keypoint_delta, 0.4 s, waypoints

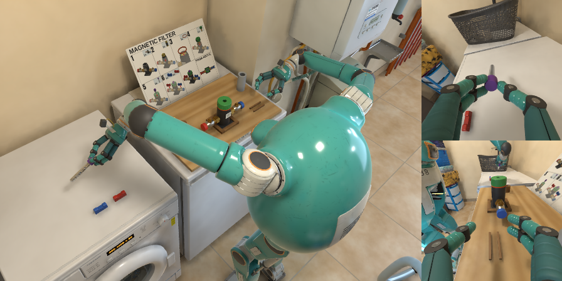R 280 998 1179, -71 34 -61, -65 0 76, 54, tips 0 -36 146, 12 35 147, -12 35 147. L -365 972 749, -63 44 -64, -59 27 76, 15, tips 0 17 145, 12 -15 147, -12 -14 146. Base. Camera 1116, 3 75 66, 100 -4 0

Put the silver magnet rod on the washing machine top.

R500500500503500497497500503t500500500i500500500m500501500 L439559456492452481476458503t500487495i500511496m500510496 B500500500
